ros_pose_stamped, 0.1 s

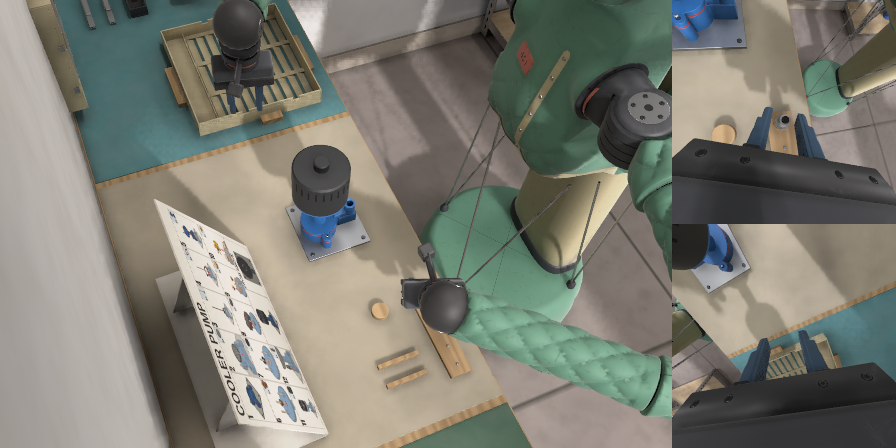R 777 -68 210, 0 1 -100, 98 -17 0, 41. L 549 341 56, -18 -59 -79, -96 29 0, 32. Base. Camera 987 877 1306, -22 -49 -85, -94 34 5
right_pose: {position: {x: 0.7773, y: -0.0679, z: 0.2101}, orientation: {x: -0.766, y: -0.643, z: -0.001, w: 0.003}}
right_gripper: {position: 0.0408}
left_pose: {position: {x: 0.5492, y: 0.3406, z: 0.0562}, orientation: {x: 0.563, y: -0.760, z: 0.193, w: 0.263}}
left_gripper: {position: 0.0323}
base: {forward: 0.0000, left: 0.0000, turn_left: 0.000}

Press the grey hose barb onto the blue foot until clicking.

right_pose: {position: {x: 0.7783, y: -0.0697, z: 0.2097}, orientation: {x: -0.766, y: -0.643, z: 0.000, w: 0.001}}
left_pose: {position: {x: 0.5488, y: 0.3417, z: 0.0558}, orientation: {x: 0.563, y: -0.760, z: 0.193, w: 0.263}}
base: {forward: 0.0001, left: -0.0001, turn_left: 0.000}
